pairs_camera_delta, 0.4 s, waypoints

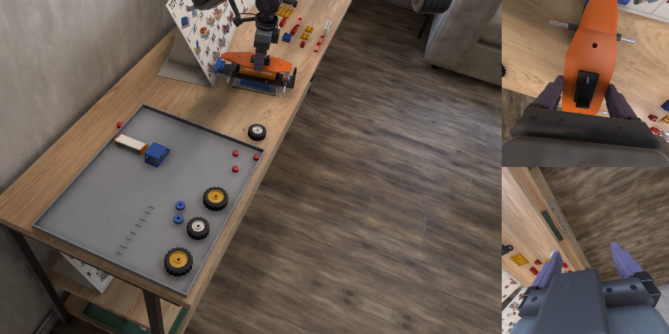R 524 -679 1557, -11 64 76, 82 49 -29, 94. L 31 -350 1372, -11 64 76, 17 -74 65, 77. Base. Camera 1679, 11 -64 -76

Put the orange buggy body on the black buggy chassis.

R: position x=+0 y=+0 z=+0 | L: position x=-2 y=+6 z=+9 rotation rx=+0.2 ry=+0.0 rz=+0.0 grip=-11
